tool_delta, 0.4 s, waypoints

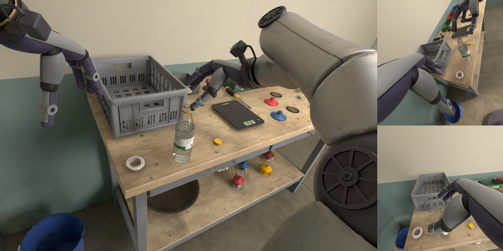R 42 253 496, -64 77 3, -9 -12 99, 80, tips 16 3 137, 27 100 138, 5 100 138, -11 31 88. L -192 221 350, 0 100 0, -27 0 -96, 106, tips 17 12 136, 28 -115 137, 6 -116 138, -18 -116 134. Camera 535, 7 58 81, 99 -11 0

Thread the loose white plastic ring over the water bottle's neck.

R574508558515479469501t500498500i500500500m500501500r500500501 L500500500500500500500
